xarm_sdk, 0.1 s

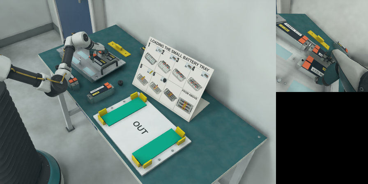R 502 -546 72, 1 0 -100, 74 -67 1, 61, tips 15 10 124, 21 83 126, 4 88 125, -13 83 122, -27 84 110. Base. Camera -848 -899 1104, 71 6 -70, 7 -100 -1
arm.set_servo_cartesian([502.0, -546.5, 72.2, 179.6, 0.0, 47.8])
arm.set_gripper_position(542)
arm.move_thumb(15.0, 9.5, 124.5)
arm.move_index(21.4, 83.1, 125.6)
arm.move_middle(3.9, 88.5, 125.1)
arm.move_ring(-12.9, 83.4, 121.7)
arm.move_little(-27.5, 84.1, 109.6)
base.move(0.0, 0.0, 0.0)

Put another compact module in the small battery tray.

arm.set_servo_cartesian([509.5, -556.3, 98.1, 179.6, 0.0, 47.8])
arm.set_gripper_position(514)
arm.move_thumb(14.7, 9.7, 124.5)
arm.move_middle(4.1, 84.2, 125.2)
arm.move_ring(-12.2, 83.7, 121.7)
arm.move_little(-28.0, 84.9, 109.6)
